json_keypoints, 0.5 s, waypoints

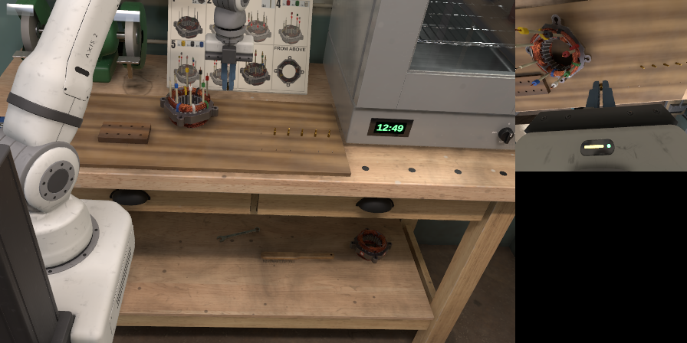R 543 -293 152, 0 0 -100, 2 -100 0, 5. Base. Camera -548 -306 767, 77 -6 -63, -1 -100 7
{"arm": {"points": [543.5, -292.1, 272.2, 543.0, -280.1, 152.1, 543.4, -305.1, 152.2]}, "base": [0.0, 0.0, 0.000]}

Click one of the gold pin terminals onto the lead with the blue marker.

{"arm": {"points": [552.6, -186.8, 310.9, 552.1, -176.5, 190.9, 552.5, -197.0, 190.9]}}
